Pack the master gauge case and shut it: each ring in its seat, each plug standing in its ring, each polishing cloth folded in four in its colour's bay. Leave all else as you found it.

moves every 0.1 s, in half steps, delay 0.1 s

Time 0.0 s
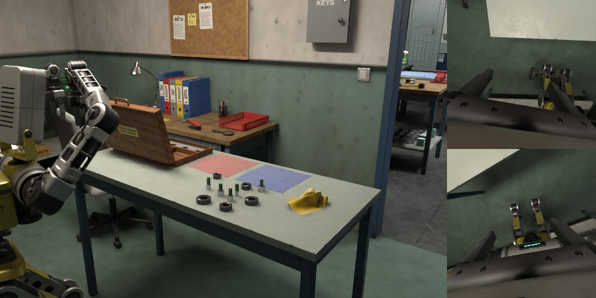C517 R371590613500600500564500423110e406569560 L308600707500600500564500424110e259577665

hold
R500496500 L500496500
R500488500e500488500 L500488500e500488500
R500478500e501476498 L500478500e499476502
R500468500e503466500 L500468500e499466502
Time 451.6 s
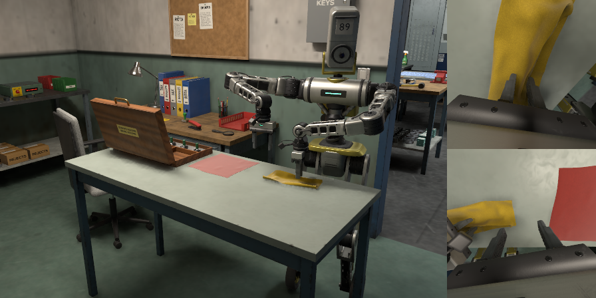C517 R547635684499600500410500544064e515566747 L586663664500600500544500590023e650594633

L497520500
L498514499
hold
hold
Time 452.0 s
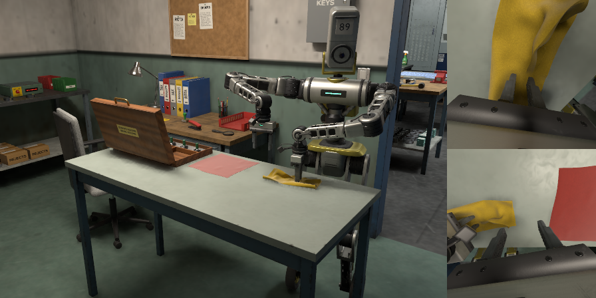C517 R547635684499600500410499544064e515566747 L586667664500600500544500590023e649596634

hold
hold
L500502500
hold
L500504500
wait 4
L500504500500500500505
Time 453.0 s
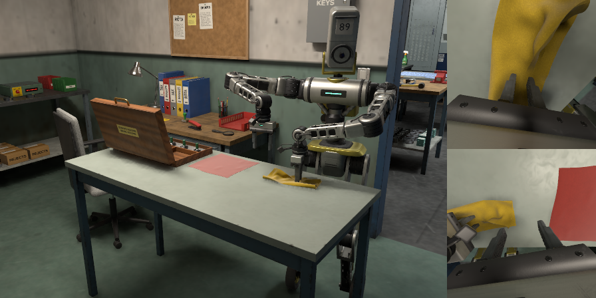C517 R547635684499600500410499544064e515566747 L586667664500600500544500590023e649596634

L500502503
L503502505500500500506
L503504505
L503502505500500500505
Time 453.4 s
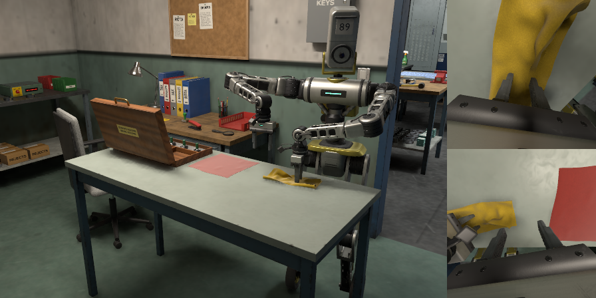C517 R547635684499600500410499544064e515566747 L586667665500600500544500590033e650596634

L503502505
L503504505500500500506
L503502505
L503502505500500500505
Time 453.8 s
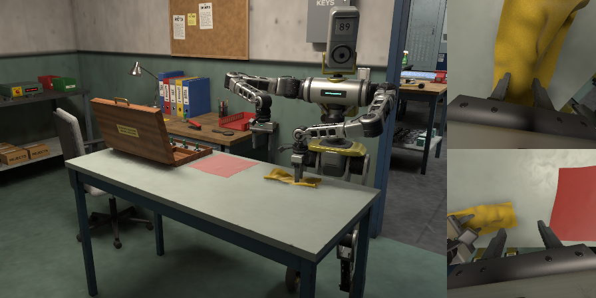C517 R547635684499600500410499544064e515566747 L586667666500600501544500590044e650596634

L503504505
hold
hold
L500486503498500499500
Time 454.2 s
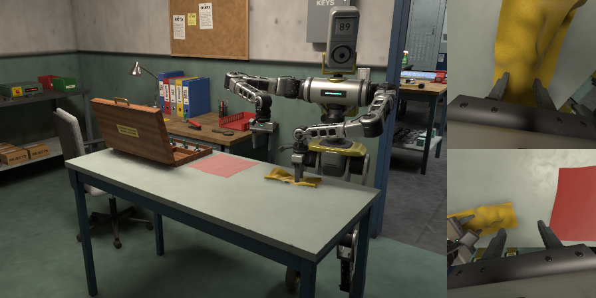C517 R547635684499600500410499544064e515566747 L587667666499600501544500590049e650596634

L500466503
L499450502
L504442498
L512440489498502499500
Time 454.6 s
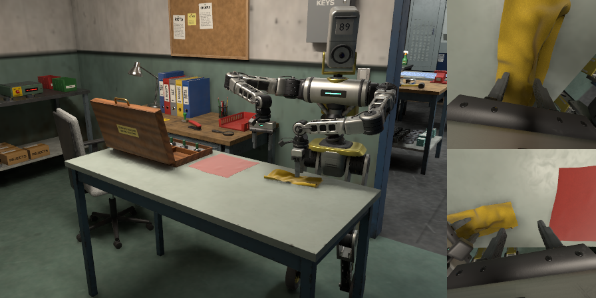C517 R547635684499600500410500544064e515566747 L587657667500600500544500590049e650591633

L520444480498504499500
L530456471
L541466462500504500500
L546472455e555474473
